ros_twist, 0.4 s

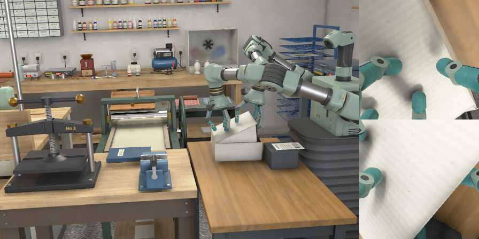R 422 -32 136, 24 -2 -97, -97 7 -24, 92, tips 0 -54 147, 47 27 147, -47 27 147. L 544 -35 120, -14 1 -99, 99 -8 -14, 45, tips 0 31 147, 26 -15 147, -26 -15 147. Base. Camera 834 1603 622, -6 -96 -27, -100 7 -3

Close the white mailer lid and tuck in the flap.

right_twist: {linear: {x: -0.006, y: 0.001, z: -0.019}, angular: {x: -0.02, y: -0.12, z: 0.00}}
right_gripper: {position: 0.089}
right_thumb: {thumb_x: 0.000, thumb_y: 0.000, thumb_z: 0.000}
right_index: {index_x: 0.000, index_y: -0.003, index_z: 0.002}
right_middle: {middle_x: 0.000, middle_y: 0.000, middle_z: 0.000}
left_twist: {linear: {x: -0.003, y: 0.001, z: -0.006}, angular: {x: 0.00, y: 0.00, z: 0.00}}
left_gripper: {position: 0.048}
left_thumb: {thumb_x: 0.000, thumb_y: 0.000, thumb_z: 0.000}
left_index: {index_x: 0.000, index_y: 0.000, index_z: 0.000}
left_middle: {middle_x: -0.003, middle_y: -0.001, middle_z: 0.000}
cmd_vel: {linear: {x: 0.000, y: 0.000}, angular: {z: 0.000}}
